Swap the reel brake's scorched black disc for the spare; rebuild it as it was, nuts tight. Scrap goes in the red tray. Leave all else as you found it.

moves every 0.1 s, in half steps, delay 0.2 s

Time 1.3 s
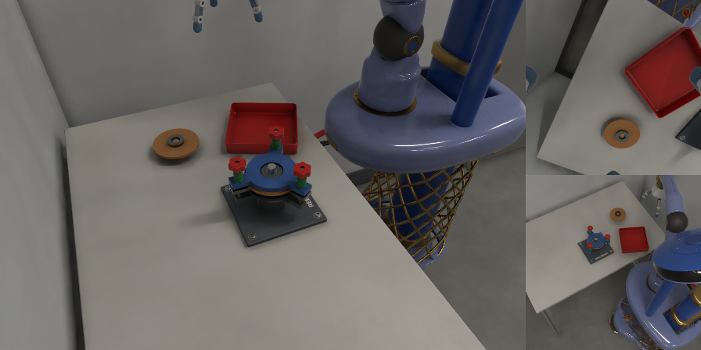C544 R480601486500600500534500406142t500418647i571541647m429541647e560530475

hold
R500502492500510500500t500506500i495497500m505497500
R502504480500524500500t500512500i490494500m510494500
R504508457500550500500t500511500i490494500m510494500
R508514433500580500500t500509499i491495499m509495499
R510518417500600500500t500506500i491495500m509495500
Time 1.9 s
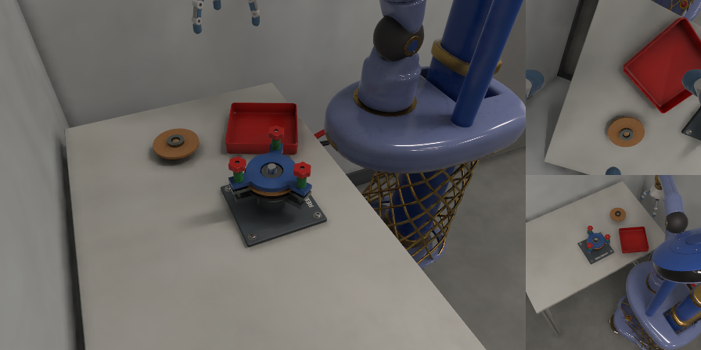C544 R480601483500600500521500402130t500427647i563536647m437536647e561530475

R509520409500610500500t500505500i490495500m510495500
R509522407498614499500t500506500i490494500m510494500
R509522407498614499500t500507500i490494500m510494500
R509520407498614499500t500508500i490494500m510494500
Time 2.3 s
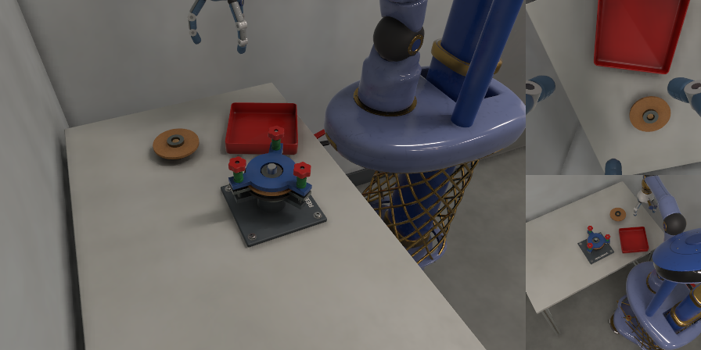C544 R482605465500600501448500415107t500435647i552530647m448530647e562530472

R509520407500614500500t500508500i490494500m510494500
R509520407499614502500t500508500i490494500m510494500
R509520407498614501500t500508500i489494500m510494500
R509518409498614501500t500508500i489494500m511494500e494512452
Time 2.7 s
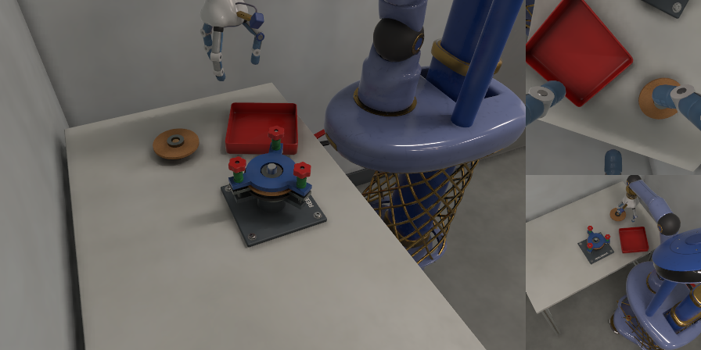C544 R485610444500600501401500485082t500445647i540523647m460523647e561531466

R507520408498614499500t500511500i490494500m511494500
R509520407498614499500t500512500i495497500m505497500
R509520409499614502500t500512500i496498500m504498500
R509520407499614502500t500512500
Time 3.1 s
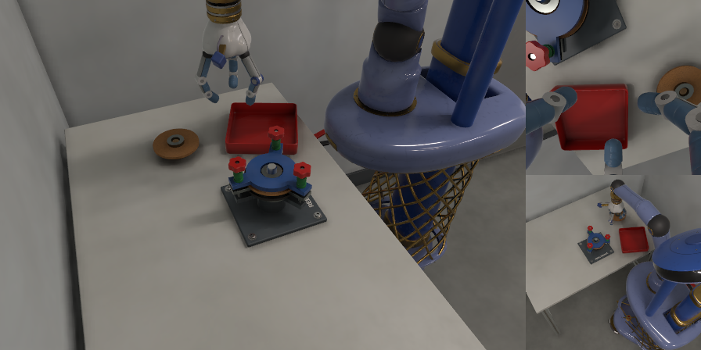C544 R487615424500600500424500565056t500457647i528516647m472516647e560534456

R510522405498614501500t500509497i486492495m514492495
R511520409498612501500t500502500i499500500m501499500
R509518415500606500500t500505499i496497498m504497498
R508514431500586500500t500500501i506503502m494503502
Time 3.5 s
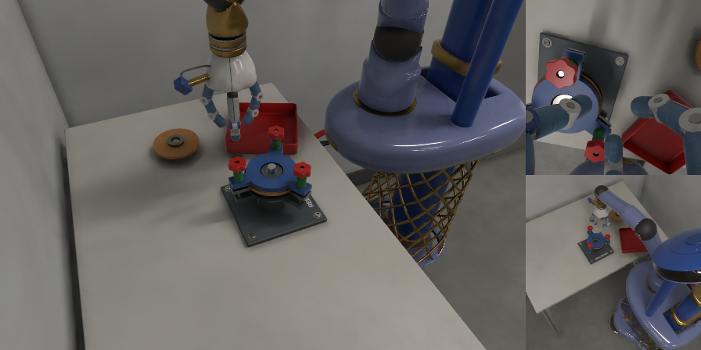C544 R489619403500600501501499600035t500471645i520512645m480512645e559539442

R506512454498558501500
R503504476498532501500
hold
hold
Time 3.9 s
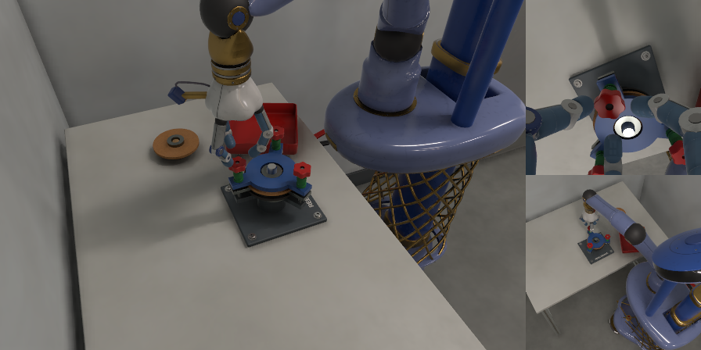C544 R491622390500600500554500584040t500471646i524514646m476513646e560545431

R499500502
hold
R498506499
R498518501i499500500m501500500
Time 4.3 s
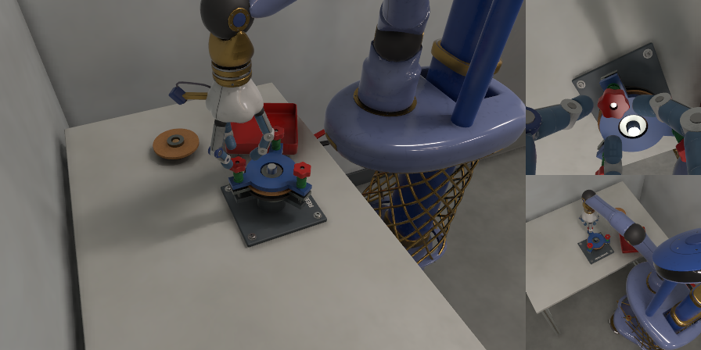C544 R491622390500600500556500583042t500471646i525514647m475514647e560546431

R498526501t500505500i494497500m506497500
R498526501t500511500i490494500m510494500e502508488
R499518502t500511500i489494500m511494500
Rt500511500i493496500m507496500
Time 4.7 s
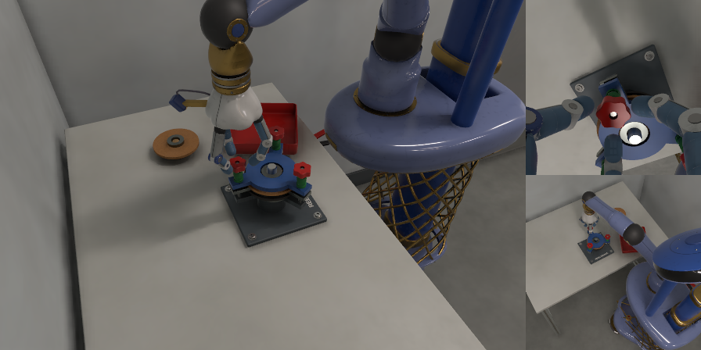C544 R490626390500600500556500583036t500474646i522513647m478513647e559547430

Rt500502498i494497496m506497496
R500504500t500508494i486493491m514493491
R500504500500490500500t500514491i479489486m521488486
R500502500500470500500i479489488m521489488
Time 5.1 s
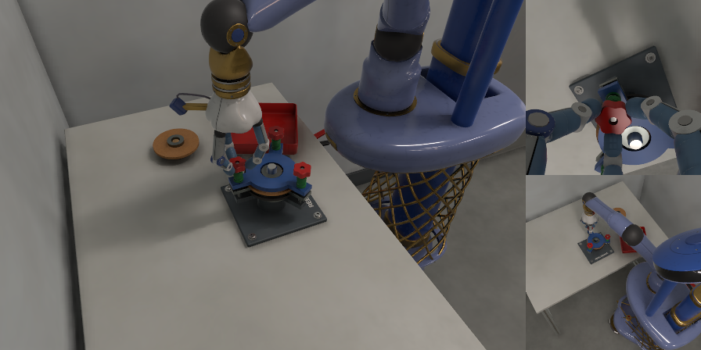C544 R490628390500600500556500583027t500478647i519510647m481510647e560547429

R500500500500442500500i480489489
R500500500500412500500m522492489
R502500501500392500500i484486490m524495489
R502498501500388500500t500514494i487482490m526498489
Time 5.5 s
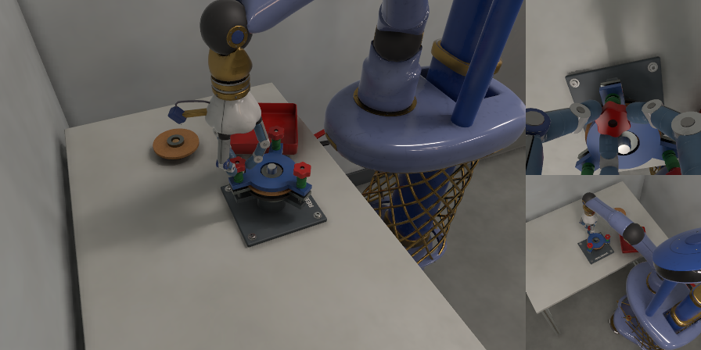C544 R490628390500600500527500596026t500479645i515513646m479505646e558547430

R499498502500388500500i489478490m524501490
R498498501500388500500i491473490m523505491
R494498498500388500500i494470489m521508492
R493498496498386499500i495468490m520511494
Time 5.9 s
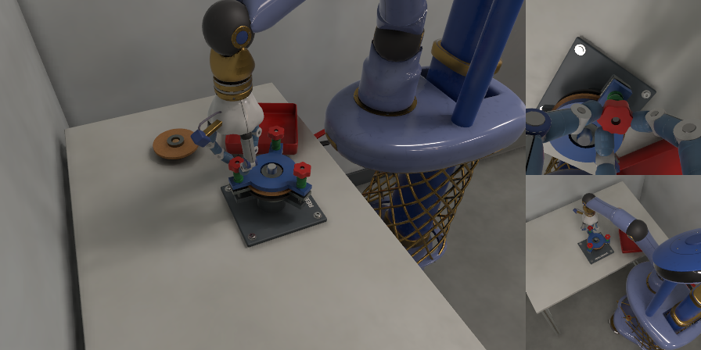C544 R491628390500600501446500584023t500480645i510520645m484499644e555545434

R495496496498386499500t499514493m520512493
R496498493498386499500t499513494
R499500489498388499500
R502500488498388499500i487473487m515503494
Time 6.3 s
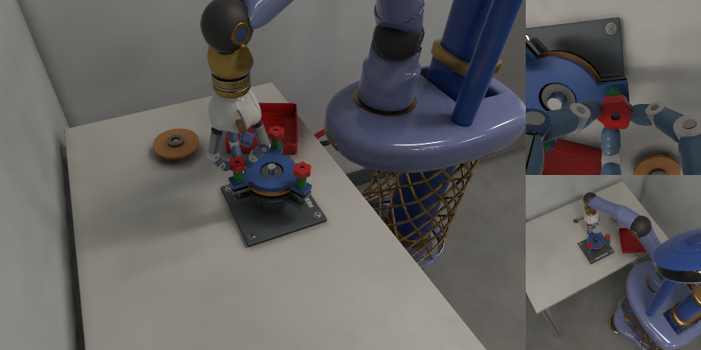C544 R490628391500600500401500515023t500479646i516516647m487506644e552544439

R507500490500388500500t500516493m506494497
R509500492500388500500m504492498
R510500495501388498500e491500508
R511500497501388498500
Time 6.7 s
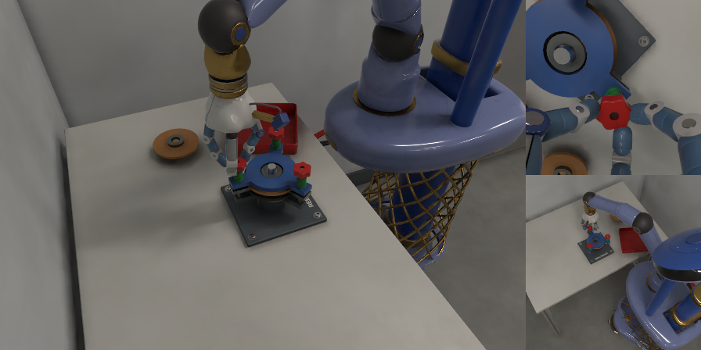C544 R489628390499600500423499436024t500478646i515515646m493514643e549543442

R513500500501388498500m505492497
R512500502501388498500
R511500503502388499500t500515493i483484489m510486492
R511500505502388499500
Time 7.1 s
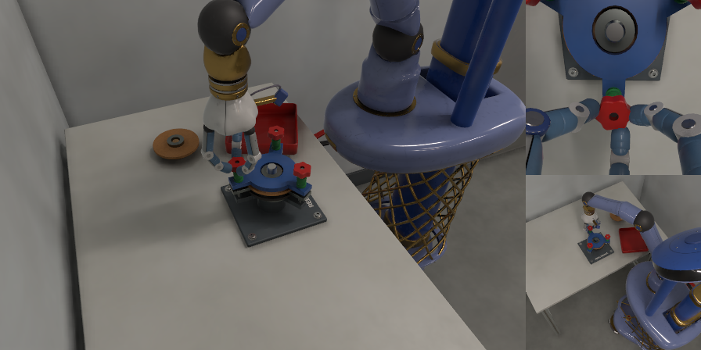C544 R489628389499600499498499400024t500478646i515515646m491513644e546543444

R508500509501388498500t500516493i486483490m512488491
R506500508501388498500i491481492m514490491
R503500509502390499500
R502500509502390499500
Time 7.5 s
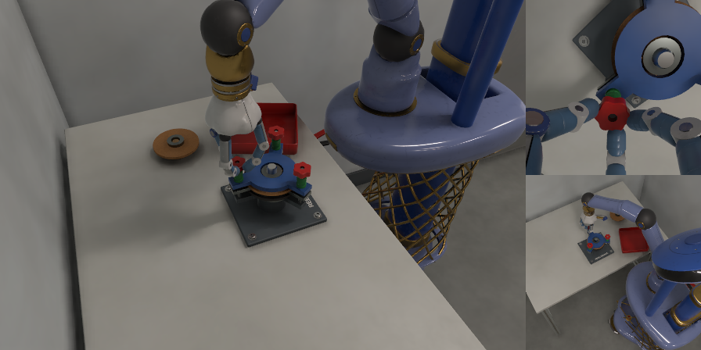C544 R490628388500600499574500433023t500477646i510517645m488510644e543543447

R499500510500388500500
R497500510500390500500i492480491m515491491
R495500509502402501500
R493500508502420501500e492504506
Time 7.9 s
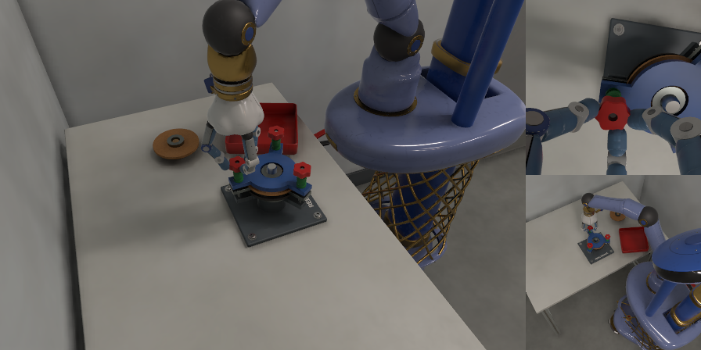C544 R491628389500600500599500511023t500477646i510517645m489511644e540544450

R492500506500448500500i492478490e495502503
R492500506500478500500
hold
hold
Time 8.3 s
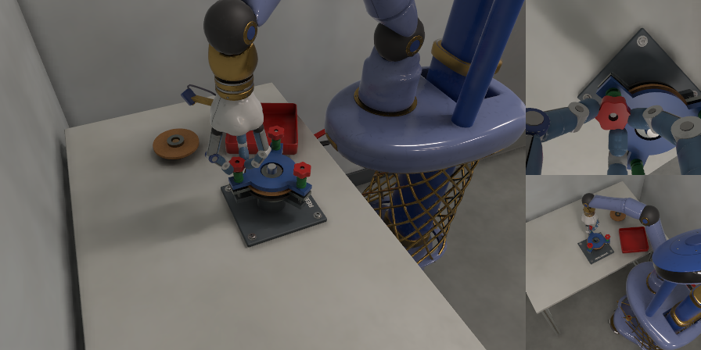C544 R492628389500600500581500558023t500477646i511516645m490511644e538544452

Rt499512495i493484494m510494494
Rt500503499i498495499m503498499
Rt500499500i501500500m499500500
R490500505500506500500t500498500i501500500m499500500
R493502504500532500500t500498500i502500500m499500500
R495502503502562501500t500498500i503500500m500500499
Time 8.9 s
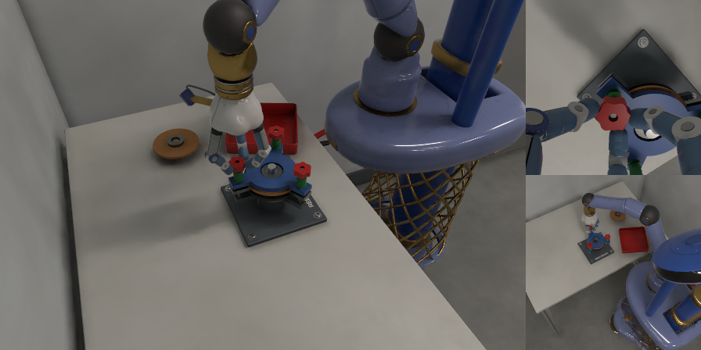C544 R491628389500600500581500559026t500476647i511518646m488513644e538544452

R498502501502590501500t500495500i509501500m495501500
R498500499500610500500t500497500i510499501m491500501
R498500499500618500500i509498501m490501501
R500500500500618500500i505497501m492499501
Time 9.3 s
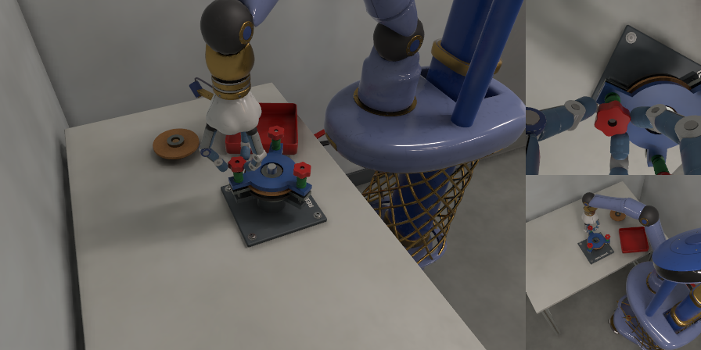C544 R490628390500600500598500521033t500473647i515518646m485516645e539544451

R500500500500616500500i503498500m497499501
R499500502500618500500
R500500500500618500500i501499500
R500498500500616500500
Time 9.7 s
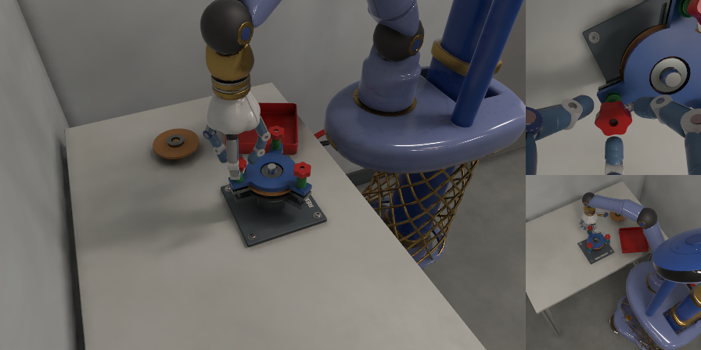C544 R490628390500600500578500437042t500471647i524516647m474515646e543543448

R500498500500616500500
R500500500500618500500
R500500500500618500500
R500500500500616500500
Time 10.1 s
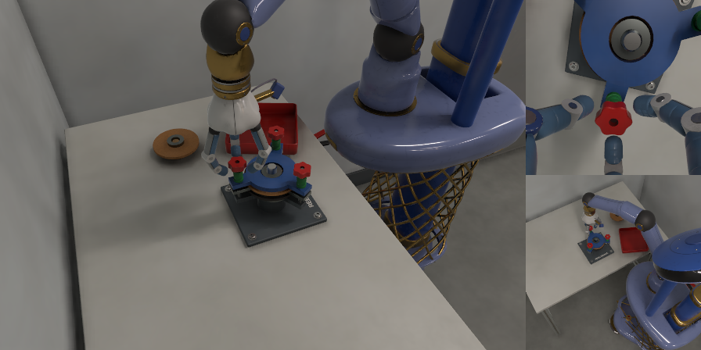C544 R490628389500600500500500400042t500471647i525515646m475515647e546543445

R502500501500616500500e518502480
R502500501500618500500
R500500500500618500500
R499500502500616500500
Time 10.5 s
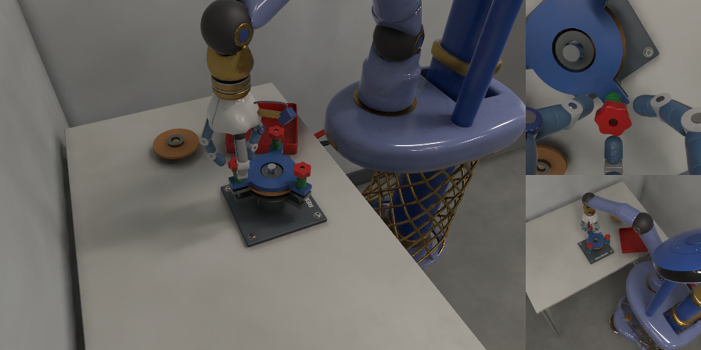C544 R490628389500600500422500437042t500471647i525515646m475515647e549543441

R500500500500616500500
R500498500500618500500
R500498500500618500500
R500500500499616502500
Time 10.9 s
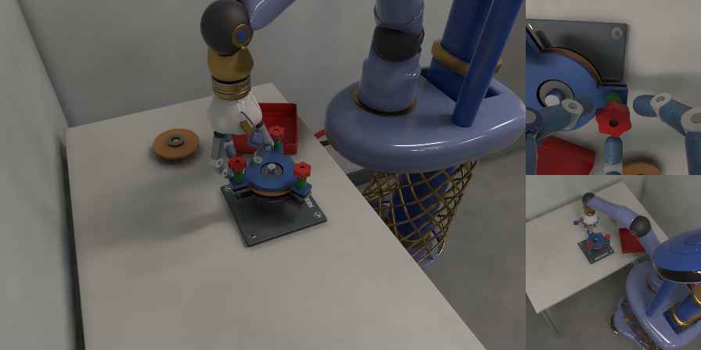C544 R490628389500600500402500521042t500471647i525515646m475515647e552544438

R500500500499616502500
R500500500500614500500t500503500i498499500m502498500
R499500502500598500500t500508500i493496500m507496500e515508479
R499500502500574500500t500502500i498499500m502499500
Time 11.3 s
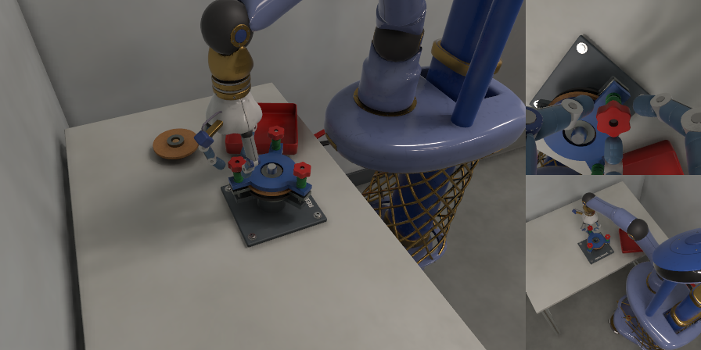C544 R490628389500600500455500590042t500471647i525515646m475515647e555545435

R500500500500542500500t500505498i493496497m508496497
R500500500t500504500i497498500m503498500
Ri497498501m503498501
R500498500500494500500t500500499i499499500m501499500
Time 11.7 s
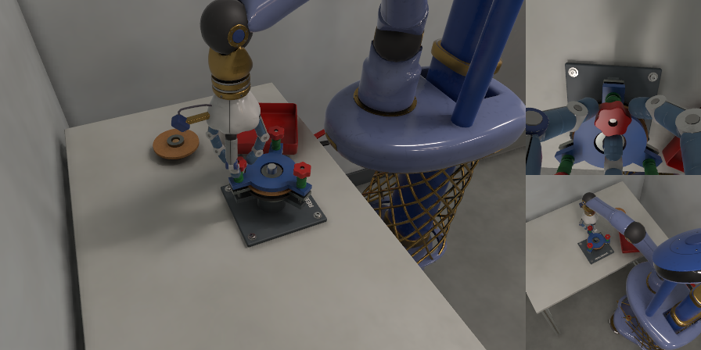C544 R490628390500600500510500599032t500476646i520512646m480512646e557546431

R500500500500470500500t500505497i492495496m508495496
R500502500500440500500t500510495i486492492m514492492
R500500500500412500500t500511496i485491492m516492492
R500498500500392500500t500510496i486492493m515494492
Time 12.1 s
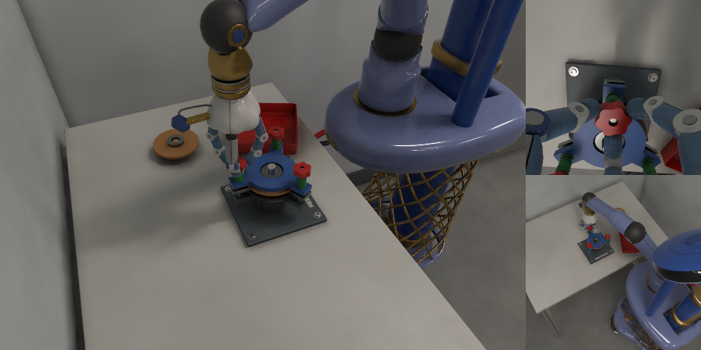C544 R490628390500600500502500600028t500478646i519511646m481510646e557546432

R500498500500384500500i487492493
R500498500500382500500m516494492
R500498500500382500500
R500498500500382500500
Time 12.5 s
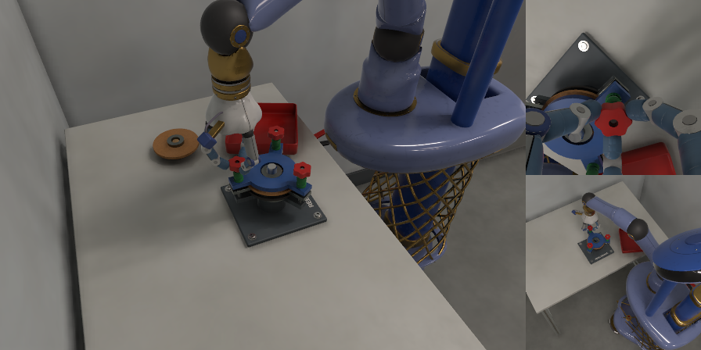C544 R490628389500600500432500573026t500479645i518511646m481510646e554545436

R500498500500384500500
R500498500500384500500
R499498502501382498500
R499498502501382498500
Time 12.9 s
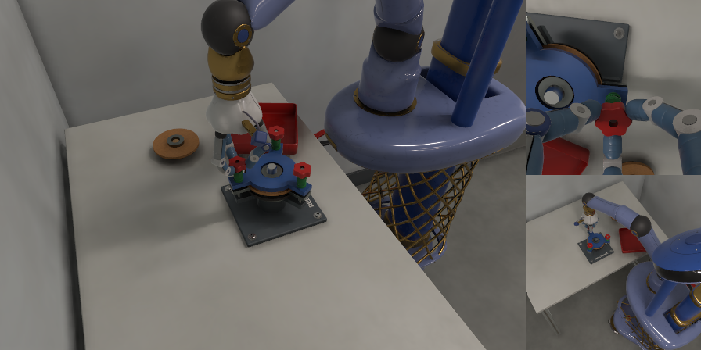C544 R490628389499600500400499493026t500479645i518511646m481510646e551544440

R500498500500384500500e491498510
R502498501500384500500
R500498500500382500500
R500498500500382500500
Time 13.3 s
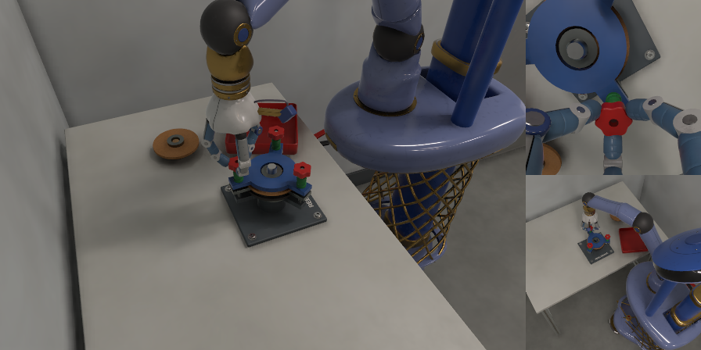C544 R490628389500600500442500418026t500479645i519511646m482510645e548543443

R500498500500382500500i486492493m516495493
R500498500500382500500
R501498502500384500500
R502498501500384500500
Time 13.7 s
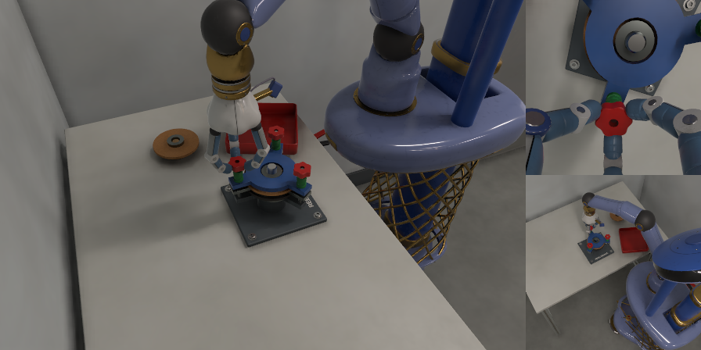C544 R490628389500600500528500404026t500479645i519511646m482510646e545543446

R502500501500382500500
R502500501500382500500
R502498501500382500500
R502498501501386498500
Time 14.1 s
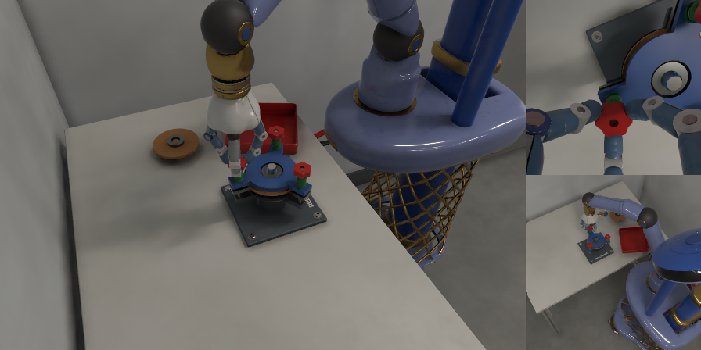C544 R490628390500600500592500461026t500479645i519511645m482511646e542543449

R502500501500402500500e491504508
R500498500500426500500
R501498502500458500500
hold
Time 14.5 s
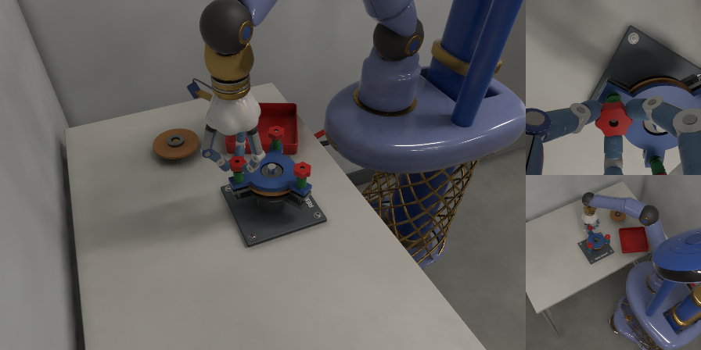C544 R490628390500600500591500542026t500479645i519510645m482511646e538544452

Rt500507497i487495494m513496494
Rt500509496i486494493m515495493
Rt500507497i488495495m512496495
Rt500503499i496498498m504499498
R500500500500500500500t500499500i501500500m499500500
Rt500499500i501501500m499501500
R500500500500506500500t500498500i502501500m499501500
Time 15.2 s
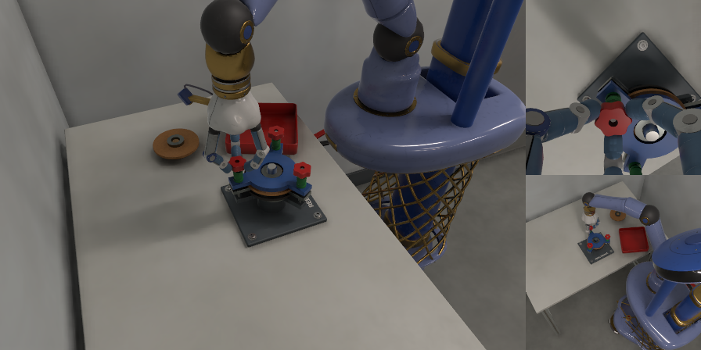C544 R490628390500600500581500559028t500478646i519510646m481511646e538544452

R500500500500530500500t500498500i502501500m499501500
R500498500500560500500t500496500i503502500m497502500
R500498500500588500500t500497500m497502500
R500500500500608500500t500497500i502502500m497502500
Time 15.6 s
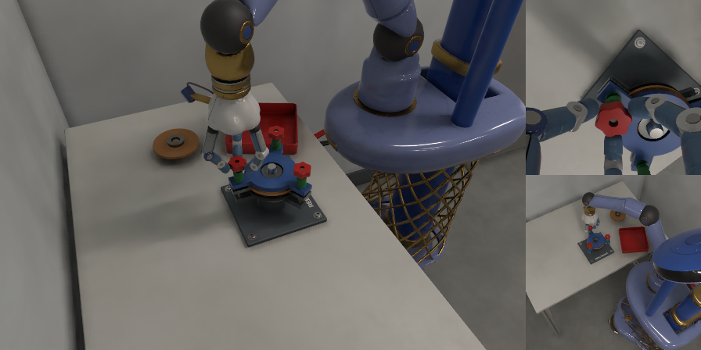C544 R490628390500600500589500545032t500476646i522512646m480512646e538544452

R499500502500616500500m498501500
R499500502500618500500t500498501i501501501m498501501
R500500500500616500500i501501501
R500500500501616498500
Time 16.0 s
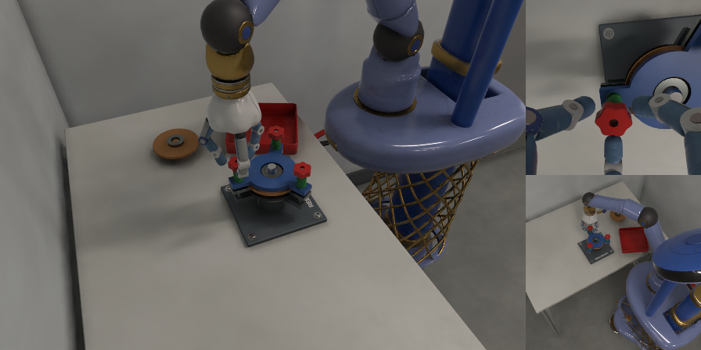C544 R490628390500600500594500466039t500472646i524514646m476514646e541544450

R500498500501618498500
R500498500500618500500
R500500500500618500500
R500500500500616500500
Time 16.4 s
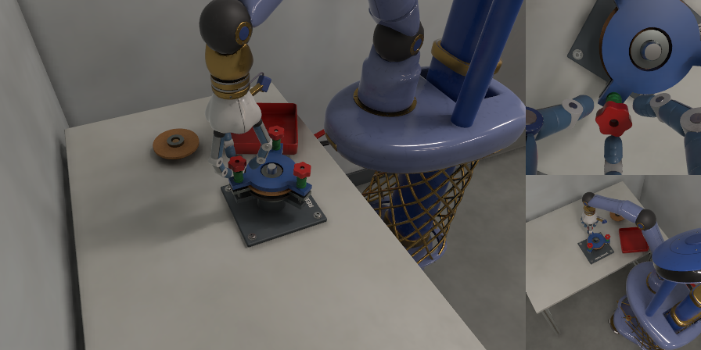C544 R490628389501600500532500405042t500471647i525515647m475514647e544543447

R500500500500616500500
R500498500500618500500e518500480
R500498500500618500500
R502500501500616500500
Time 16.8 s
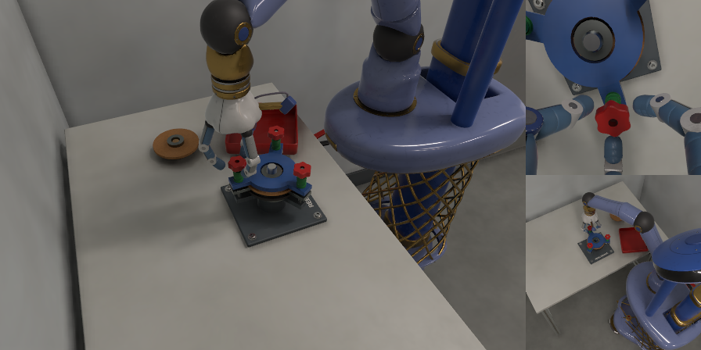C544 R490628389500600499447500415042t500471647i525515647m475514647e547543444

R501500502500616500500
R499500502500616500500
R500500500500618500500
R500500500500618500500
